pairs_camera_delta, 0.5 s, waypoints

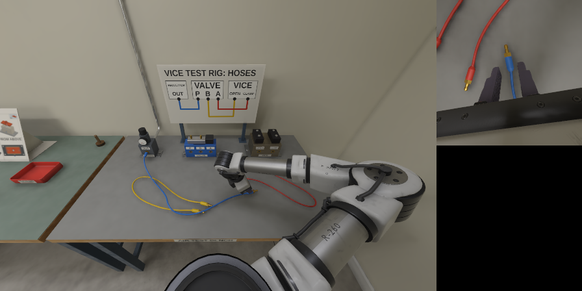R 132 186 650, 48 57 66, 27 62 -74, 28. Base. Head 0 40. Camera 622, 0 -76 -64

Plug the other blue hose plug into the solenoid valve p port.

position x=+22 y=+30 z=+35 rotation rx=-0.1 ry=-0.1 rz=+0.2 | base forward=+0 left=+0 turn_left=+0.0
